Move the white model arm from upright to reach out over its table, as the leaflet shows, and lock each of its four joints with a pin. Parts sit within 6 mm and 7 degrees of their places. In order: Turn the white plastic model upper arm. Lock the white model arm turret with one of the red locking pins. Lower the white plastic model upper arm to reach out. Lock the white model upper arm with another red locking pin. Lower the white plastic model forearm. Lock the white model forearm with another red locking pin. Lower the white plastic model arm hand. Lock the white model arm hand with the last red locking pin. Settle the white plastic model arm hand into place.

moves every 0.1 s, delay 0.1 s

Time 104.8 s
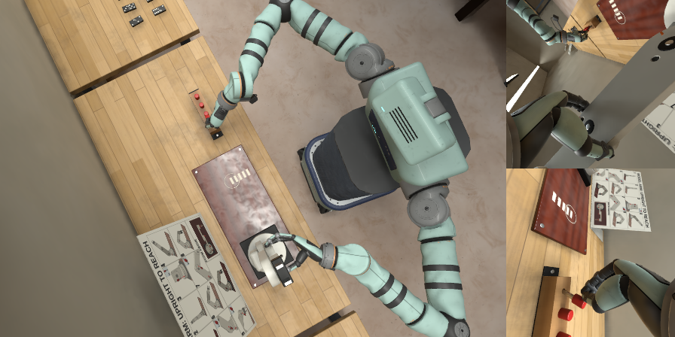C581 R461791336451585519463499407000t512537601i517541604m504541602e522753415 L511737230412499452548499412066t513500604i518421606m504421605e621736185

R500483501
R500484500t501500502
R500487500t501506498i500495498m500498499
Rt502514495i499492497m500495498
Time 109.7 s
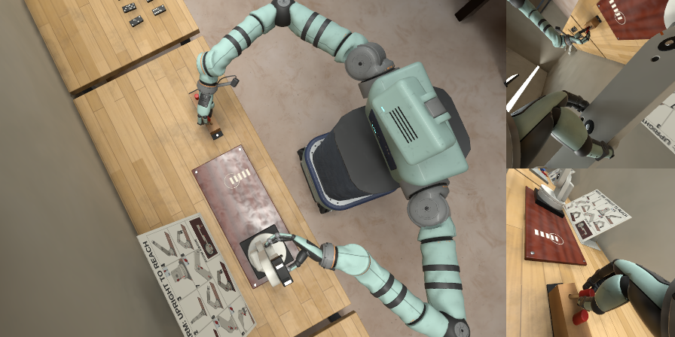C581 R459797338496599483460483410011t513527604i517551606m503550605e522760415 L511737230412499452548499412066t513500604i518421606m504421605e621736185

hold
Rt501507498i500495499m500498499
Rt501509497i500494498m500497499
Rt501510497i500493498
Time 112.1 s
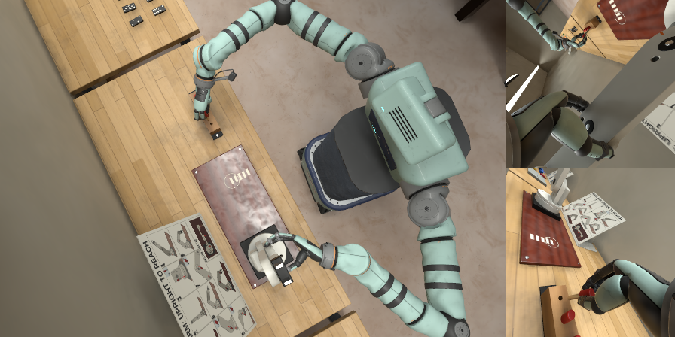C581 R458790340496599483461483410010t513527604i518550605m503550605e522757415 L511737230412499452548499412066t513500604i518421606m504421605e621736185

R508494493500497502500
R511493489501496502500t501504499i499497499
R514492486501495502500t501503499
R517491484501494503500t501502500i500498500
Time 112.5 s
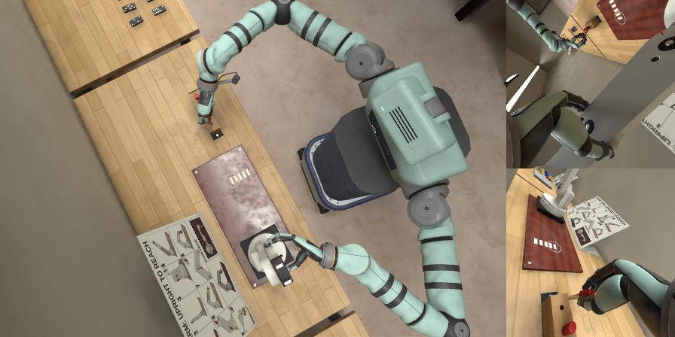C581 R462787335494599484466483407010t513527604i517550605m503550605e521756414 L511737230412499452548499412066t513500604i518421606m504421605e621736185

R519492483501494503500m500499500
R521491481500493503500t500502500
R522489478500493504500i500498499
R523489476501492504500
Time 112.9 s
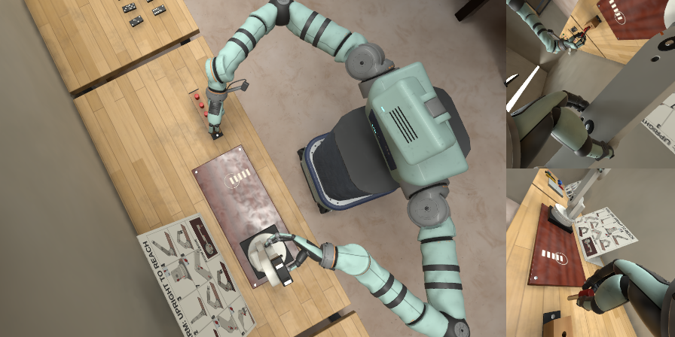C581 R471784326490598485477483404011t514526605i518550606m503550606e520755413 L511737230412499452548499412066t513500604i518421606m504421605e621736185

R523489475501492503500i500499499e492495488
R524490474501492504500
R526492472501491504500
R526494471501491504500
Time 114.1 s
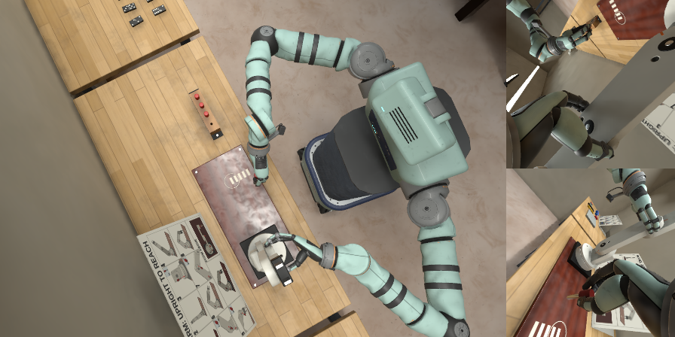C581 R504778282476596485521490403011t513526605i518550605m503550606e507753382 L511737230412499452548499412066t513499604i518421605m503421605e621736185

R524498471501491504500t500502500
R523498472500492504500t500503500
R523498472500493504500
R522497473501493504500t501503499
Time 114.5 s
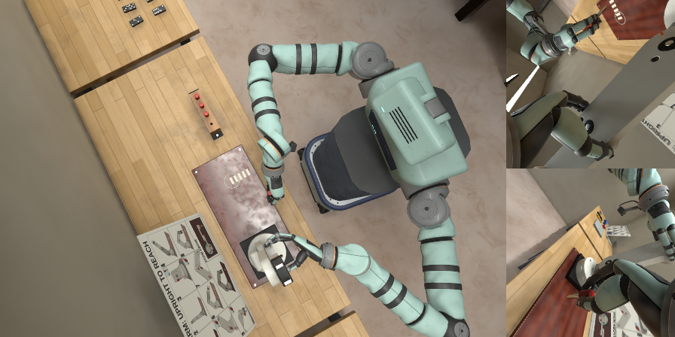C581 R514778268472595484533494406011t513526605i518550605m503550606e506752367 L511737230412499452548499412066t513499604i518421605m503421605e621736185

R521497475501493504500
R519497478500494503500t500502499
R517498480500494502500
R515499481500495502500
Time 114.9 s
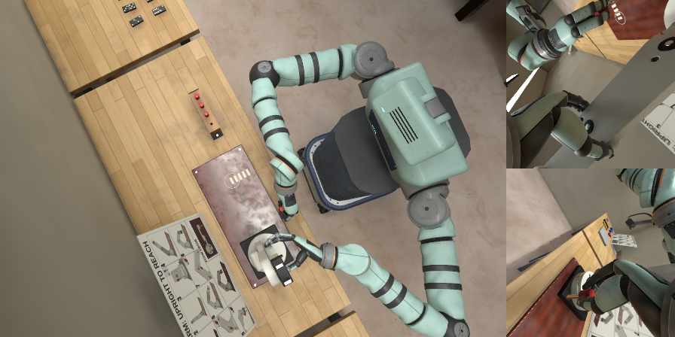C581 R521778257470594483542497409011t513526605i518550605m503550606e508750355 L511737230412499452548499412066t513499604i518421605m503421605e621736185

R514499483500496503500
R512498486500496503500 Lt502463495
R510498489500497502500
R507499495
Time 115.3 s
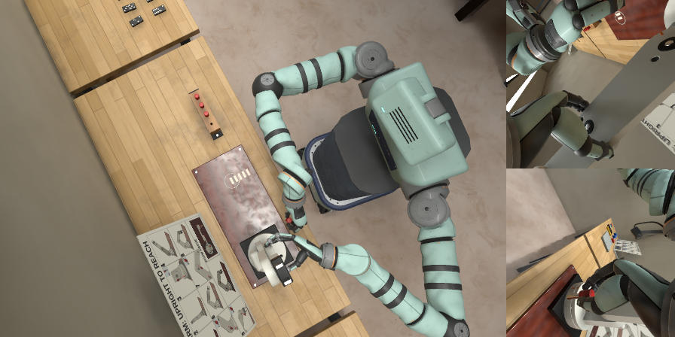C581 R526778251468593482546499411011t513526605i518550605m503550606e510749347 L511737230412499452548499412066t513499604i518421605m503421605e621736185

Rt500503500
R501498501
hold
hold
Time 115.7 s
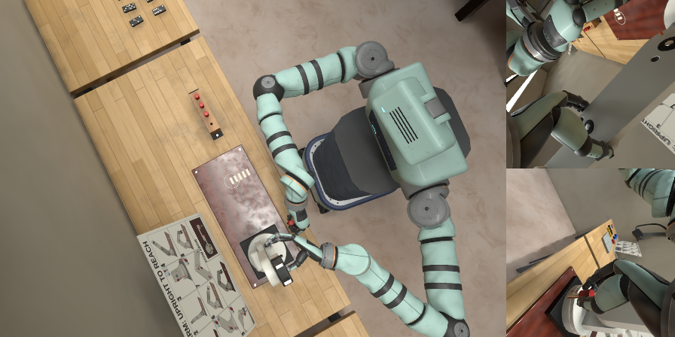C581 R526778250467593482546499411011t513526605i518550605m503550606e510749346 L511737230412499452548499412066t513499604i518421605m503421605e621736185

Rt500502499 L501498502500499500500
R501498502 L501498502500498500500
hold
hold
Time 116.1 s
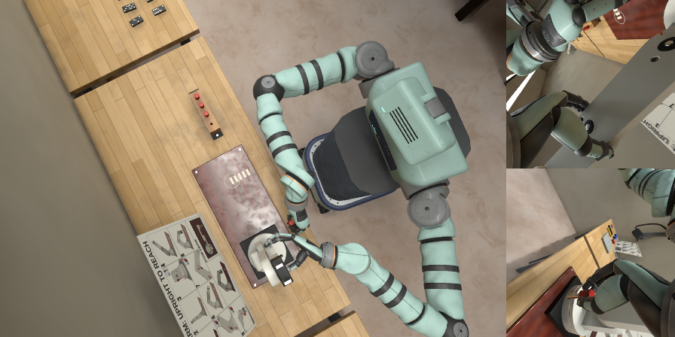C581 R526778251467593482546499411011t513526605i518550605m503550606e510749346 L511737230413499451549499413066t513499604i518421605m503421605e621736185

Lt501472498i499518500m500510500
Lt500490500i500506500m500503500
Lt500501500i500499500m500499500
Lt500501500i500499500m500499500
Lt500502500i500499500m500498500
Lt500501500i500498500m500498500
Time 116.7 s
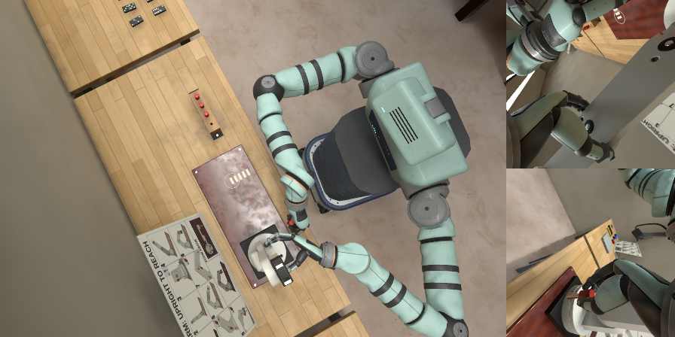C581 R526778251467593482546499411011t513526605i518550605m503550606e510749346 L511737230413499450550499413072t513503604i518418605m503418605e621736185

Lt500506500i500495500m500495500
Lt500509498i500493499m500493500
Lt500507499m500494500
hold
hold
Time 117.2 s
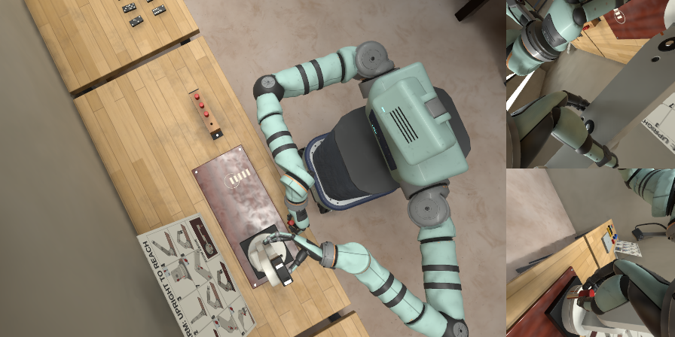C581 R526778251468593482546499411011t513526605i518550605m503550606e510749346 L511737230413499450550499413081t513511603i518411604m503411605e621736185

hold
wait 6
L502498502
L506498504
L510498506
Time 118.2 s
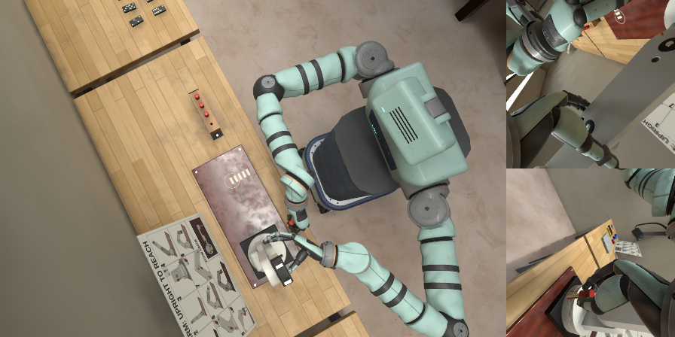C581 R526778251468593482546499411011t513526605i518550605m503550606e510749346 L513737231413500450550499413081t513511603i518411604m503411605e621736185

L513497508500501500500
L516496509
L518497508500501500500
L518498507499501500500
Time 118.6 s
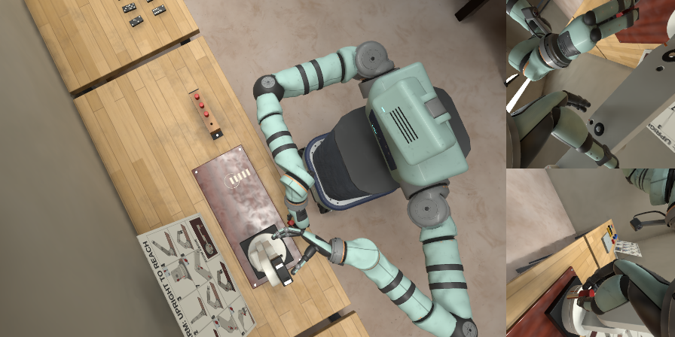C581 R526778251468593482547499411011t513526605i518550605m503550606e510749346 L520737234413499451549499413081t513511603i518411604m503411605e627733186

L514498508499501500500e505511498
L511497504e498534493
L508498499e497540492
L506497498e493537495
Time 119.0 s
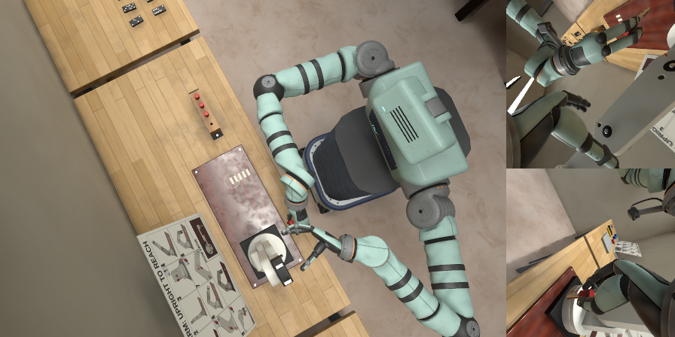C581 R526778251467593482546499411011t513526605i518550605m503550606e510749346 L524736235412500452548498412081t513511603i518411604m503411605e628742184

L503497500e494525496
Le496509499
hold
hold
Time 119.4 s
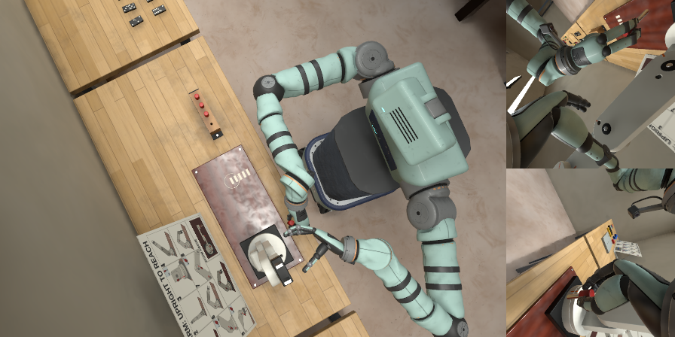C581 R526778251467593482547499411011t513526605i518550605m503550606e510749346 L524736234412499452548498412081t513511603i518411604m503411605e627748184

L504498495
L507498488500502500500
R501498498 L510497483501504500500
R501498493 L513497481500504500500
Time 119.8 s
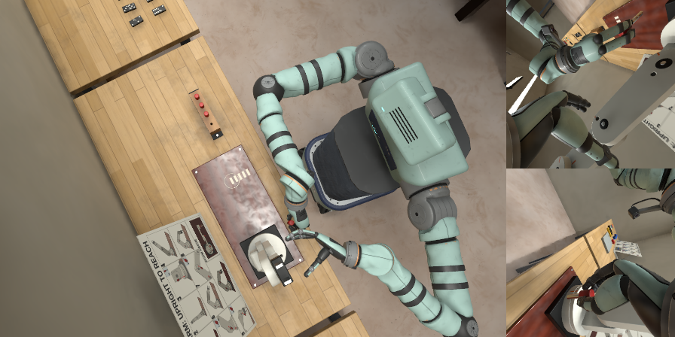C581 R526778250468593482546499411011t513526605i518550605m503550606e510749345 L527736230411500455545499411081t513511603i518411604m503411605e636746185

R500498489 L515497479500504500500
R499498487 L516497477500505500500
R499499488 L514498478500505500500
R499499489 L512498480500504501500
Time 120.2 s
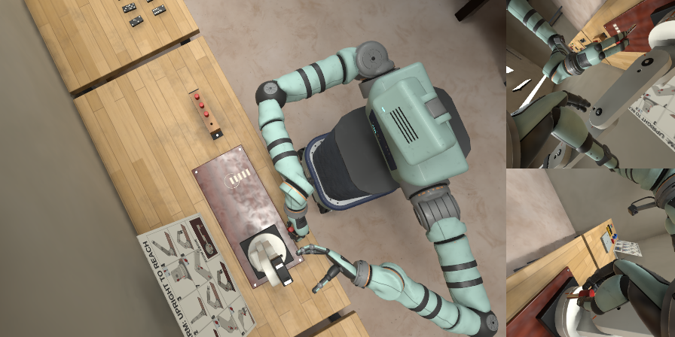C581 R526778244468593482547499412011t513526605i518550605m503550606e512749340 L533736220407500462538499407081t513511603i518411604m503411605e650747188

R499499488 L511496480500503501500e516501506
R500499486 L511495478500503500500e508519502
R499500484 L511496481500504500500e502529499
R498501483 L509497486500504500500
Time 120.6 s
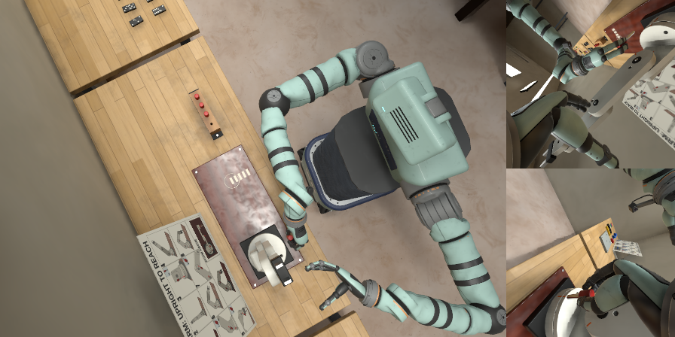C581 R525779237468593482547499411011t513526605i518550605m503550606e515749334 L537735211406500467533499406081t513511603i518411604m503411605e655754189

R498501484 L506497492500503500500
R497500486
R496499488 L501498502
R496500489 L501498502
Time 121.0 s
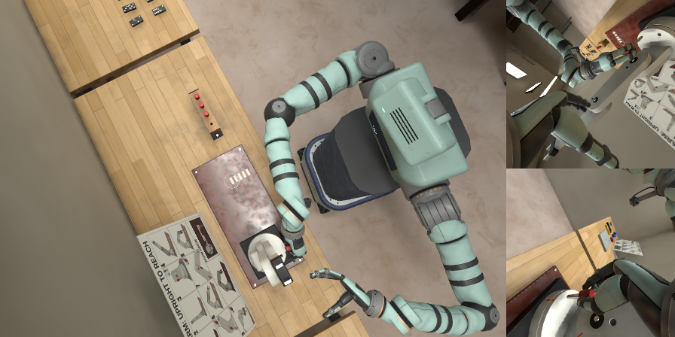C581 R523780230468593482547499411011t513526605i518550605m503550606e519750328 L539734208405500470530500405081t513511603i518411604m503411605e655759189

R498502489
R498503491
R498504493
R498505494
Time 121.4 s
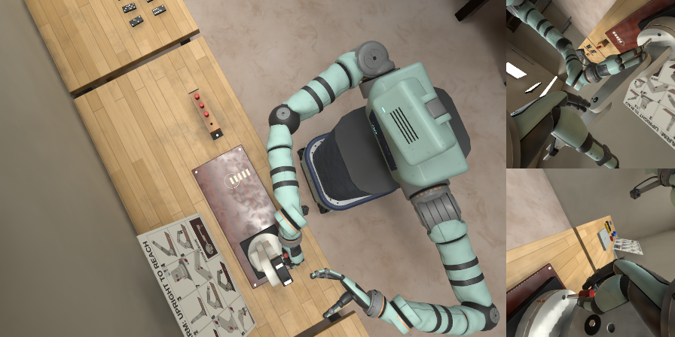C581 R522782225468593482547499412011t513526605i518550605m503550606e522751323 L539734208405500470530500405081t513511603i518411604m503411605e655759189

R498503497
hold
hold
hold
hold
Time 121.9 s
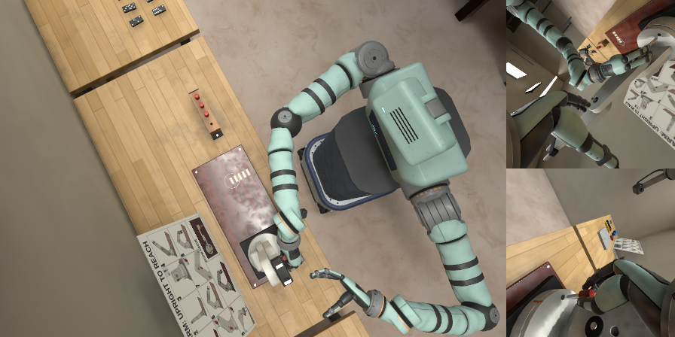C581 R521783224467593482546499411011t513526605i518550605m503550606e522751322 L539734208405500470530500405081t513511603i518411604m503411605e655759189

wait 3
R501500501
R501502502
R500503502 L500498502
R500503501
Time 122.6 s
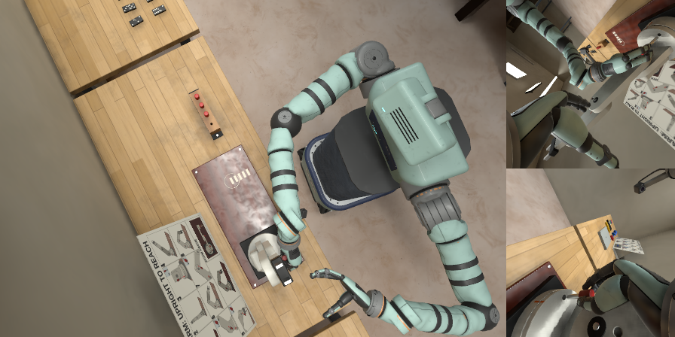C581 R521784224467593482546499411011t513526605i518550605m503550606e522752323 L539734208405500470530500405081t513511603i518411604m503411605e655759189

R501503501 L501498502
R500503502
R500503502
R500502502
